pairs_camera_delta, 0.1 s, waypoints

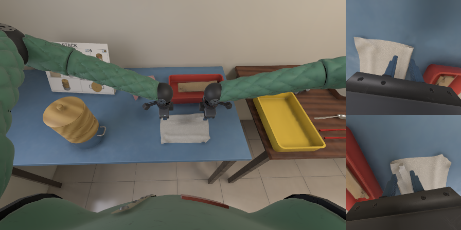R 174 0 829, 0 44 90, 3 90 -44, 35. L -43 0 827, -1 44 90, -3 -90 44, 32. Base. Head 0 55. Camera 752, 0 -57 -82

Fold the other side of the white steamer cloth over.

R: position x=+0 y=-5 z=-2 rotation rx=-3.5 ry=-0.1 rz=+0.0 grip=-3 | L: position x=+1 y=-5 z=-2 rotation rx=-3.3 ry=+0.2 rz=-0.1 | base forward=+0 left=-1 turn_left=+0.0 | head pan=+0.8 tilt=+0.0
